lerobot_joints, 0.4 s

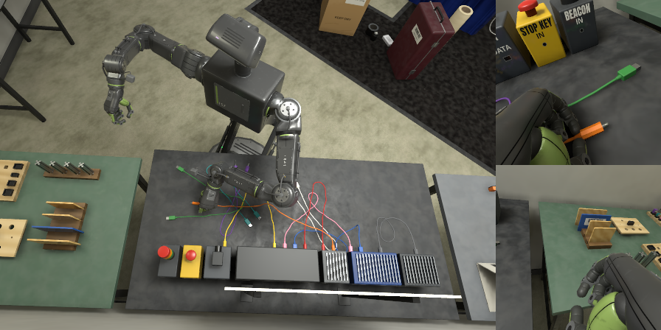R joints -46 74 66 129 91 -69 38, 361 -348 230, 4 38 -92, 100 -7 1, 4, tips 17 33 106, 18 61 108, 6 44 74, -10 40 66, -21 39 59. L joints 71 31 -105 115 21 -80 135, 458 55 -4, 18 -33 -93, -88 -47 0, 0, tips 18 -36 105, 19 -55 107, 7 -43 70, -10 -40 63, -21 -39 56. Torso joints 409. Base. Camera 677 361 1258, -37 -16 -92, -52 86 6
{"right_j1.pos": -45.8, "right_j2.pos": 74.2, "right_j3.pos": 66.5, "right_j4.pos": 129.0, "right_j5.pos": 90.9, "right_j6.pos": -69.2, "right_j7.pos": 37.6, "right_grip.pos": 4, "right_thumb_x.pos": 17.2, "right_thumb_y.pos": 33.3, "right_thumb_z.pos": 106.4, "right_index_x.pos": 18.1, "right_index_y.pos": 60.9, "right_index_z.pos": 107.9, "right_middle_x.pos": 6.3, "right_middle_y.pos": 43.6, "right_middle_z.pos": 74.1, "right_ring_x.pos": -9.8, "right_ring_y.pos": 40.1, "right_ring_z.pos": 66.0, "right_little_x.pos": -21.5, "right_little_y.pos": 39.2, "right_little_z.pos": 59.4, "left_j1.pos": 71.1, "left_j2.pos": 31.0, "left_j3.pos": -104.6, "left_j4.pos": 115.4, "left_j5.pos": 21.2, "left_j6.pos": -80.5, "left_j7.pos": 134.6, "left_grip.pos": 0, "left_thumb_x.pos": 18.1, "left_thumb_y.pos": -35.8, "left_thumb_z.pos": 105.4, "left_index_x.pos": 19.1, "left_index_y.pos": -55.4, "left_index_z.pos": 106.9, "left_middle_x.pos": 6.7, "left_middle_y.pos": -43.4, "left_middle_z.pos": 70.2, "left_ring_x.pos": -9.8, "left_ring_y.pos": -40.3, "left_ring_z.pos": 62.5, "left_little_x.pos": -20.8, "left_little_y.pos": -39.3, "left_little_z.pos": 56.4, "t1.pos": 409.4, "forward.pos": 0.0, "left.pos": 0.0, "turn_left.pos": 0.0}

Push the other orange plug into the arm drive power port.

{"right_j1.pos": -45.8, "right_j2.pos": 74.1, "right_j3.pos": 66.5, "right_j4.pos": 129.0, "right_j5.pos": 90.9, "right_j6.pos": -69.2, "right_j7.pos": 37.6, "right_grip.pos": 4, "right_thumb_x.pos": 17.2, "right_thumb_y.pos": 33.2, "right_thumb_z.pos": 106.4, "right_index_x.pos": 18.0, "right_index_y.pos": 61.0, "right_index_z.pos": 108.0, "right_middle_x.pos": 6.2, "right_middle_y.pos": 43.6, "right_middle_z.pos": 74.0, "right_ring_x.pos": -9.9, "right_ring_y.pos": 40.3, "right_ring_z.pos": 65.5, "right_little_x.pos": -21.3, "right_little_y.pos": 39.2, "right_little_z.pos": 59.5, "left_j1.pos": 75.1, "left_j2.pos": 31.8, "left_j3.pos": -102.0, "left_j4.pos": 119.9, "left_j5.pos": 26.8, "left_j6.pos": -86.5, "left_j7.pos": 135.8, "left_grip.pos": 0, "left_thumb_x.pos": 18.1, "left_thumb_y.pos": -39.8, "left_thumb_z.pos": 104.4, "left_index_x.pos": 19.5, "left_index_y.pos": -52.6, "left_index_z.pos": 105.3, "left_middle_x.pos": 6.7, "left_middle_y.pos": -43.5, "left_middle_z.pos": 65.3, "left_ring_x.pos": -9.7, "left_ring_y.pos": -40.8, "left_ring_z.pos": 58.3, "left_little_x.pos": -20.8, "left_little_y.pos": -39.7, "left_little_z.pos": 53.7, "t1.pos": 409.3, "forward.pos": 0.1, "left.pos": 0.0, "turn_left.pos": 0.0}
